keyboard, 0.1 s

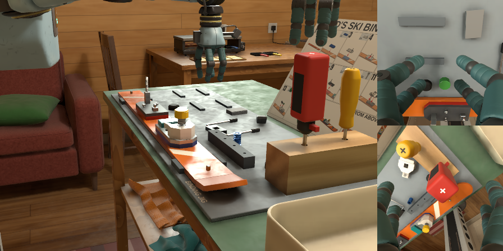R 198 54 654, 0 100 0, -42 0 -91, 112, tips 18 -66 131, 19 66 131, -19 66 131, -19 -65 131. L 60 211 1142, 0 100 0, 34 0 -94, 39, tips 19 28 131, 19 -28 131, -19 -28 131, -19 28 131. Base. Camera 1140, 0 30 95, 100 0 0

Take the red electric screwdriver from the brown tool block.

R> f2 x18 thumb 0 3 0 index 0 -3 0 middle 0 -3 0 ring 0 3 0
